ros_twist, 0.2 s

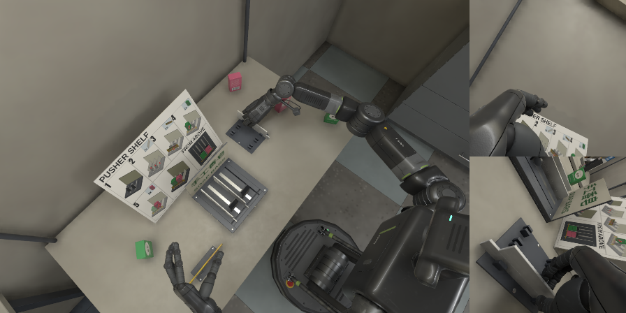R 708 -172 50, 42 0 -91, -1 100 0, 12, tips 15 33 125, 24 60 125, 7 61 125, -10 40 66, -21 39 59. L 479 336 342, 57 -81 -15, -77 -47 -43, 96, tips 15 12 123, 21 -106 124, 4 -106 125, -13 -107 122, -28 -104 102. Base. Camera 405 287 995, 24 -28 -93, -76 -65 0

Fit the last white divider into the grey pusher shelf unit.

right_twist: {linear: {x: 0.000, y: 0.000, z: 0.000}, angular: {x: 0.00, y: 0.00, z: 0.00}}
right_gripper: {position: 0.002}
right_thumb: {thumb_x: 0.000, thumb_y: 0.022, thumb_z: 0.000}
right_index: {index_x: -0.004, index_y: -0.022, index_z: 0.000}
right_middle: {middle_x: 0.000, middle_y: -0.021, middle_z: 0.000}
right_ring: {ring_x: 0.000, ring_y: 0.000, ring_z: 0.000}
right_little: {little_x: 0.000, little_y: 0.000, little_z: 0.000}
left_twist: {linear: {x: 0.000, y: 0.000, z: 0.000}, angular: {x: 0.00, y: 0.00, z: 0.00}}
left_gripper: {position: 0.096}
left_thumb: {thumb_x: 0.000, thumb_y: 0.000, thumb_z: 0.000}
left_index: {index_x: 0.000, index_y: 0.000, index_z: 0.000}
left_middle: {middle_x: 0.000, middle_y: 0.000, middle_z: 0.000}
left_ring: {ring_x: 0.000, ring_y: 0.000, ring_z: 0.000}
left_little: {little_x: 0.000, little_y: 0.000, little_z: 0.000}
cmd_vel: {linear: {x: 0.000, y: 0.000}, angular: {z: 0.00}}
